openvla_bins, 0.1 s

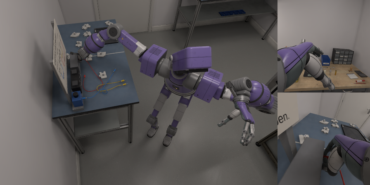R -483 -266 1535, -37 55 75, -7 -82 57, 0, tips 13 37 106, 18 56 109, 6 45 63, -10 43 56. L 387 167 783, -56 81 15, -43 -43 79, 96, tips 15 12 123, 21 -106 124, 4 -106 125, -13 -107 122. Base. Camera 1172, 4 -58 -81

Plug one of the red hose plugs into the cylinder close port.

128 129 128 128 128 128 0 128 128 128 128 128 128 128 128 128 128 128 128 128 128 128 128 128 128 255 128 128 128 128 128 128 128 128 128 128 128 128 128 128 128
